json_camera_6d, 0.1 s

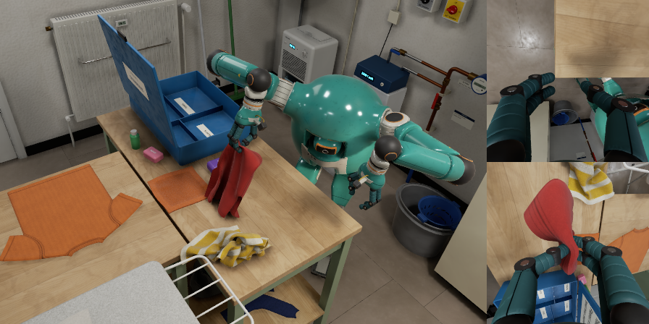R -10 -49 1406, -25 83 50, -77 15 -62, 0, tips 0 -5 141, 12 10 145, -12 10 145. L 369 114 1387, -15 65 74, -57 -67 48, 39, tips 0 28 146, 12 -28 147, -12 -28 147. Base. Camera 1925, 4 -76 -64
{"right": {"position": [-0.010, -0.049, 1.406], "rotation": [0.584, 0.541, -0.605, -0.774, 0.146, -0.616], "gripper": 0.000, "thumb": [0.000, -0.005, 0.141], "index": [0.012, 0.010, 0.145], "middle": [-0.012, 0.010, 0.145]}, "left": {"position": [0.369, 0.114, 1.387], "rotation": [-0.807, 0.354, -0.472, -0.572, -0.669, 0.475], "gripper": 0.039, "thumb": [0.000, 0.028, 0.146], "index": [0.012, -0.028, 0.147], "middle": [-0.012, -0.028, 0.147]}, "base": [0.000, 0.000, 0.000]}

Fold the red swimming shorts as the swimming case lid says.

{"right": {"position": [0.005, -0.045, 1.425], "rotation": [0.584, 0.541, -0.606, -0.780, 0.166, -0.603], "gripper": 0.000, "thumb": [0.000, 0.015, 0.128], "index": [0.012, -0.011, 0.134], "middle": [-0.012, -0.011, 0.135]}, "left": {"position": [0.369, 0.114, 1.387], "rotation": [-0.807, 0.354, -0.472, -0.572, -0.669, 0.476], "gripper": 0.038, "thumb": [0.000, 0.028, 0.146], "index": [0.012, -0.028, 0.147], "middle": [-0.012, -0.028, 0.147]}, "base": [0.000, 0.000, 0.000]}
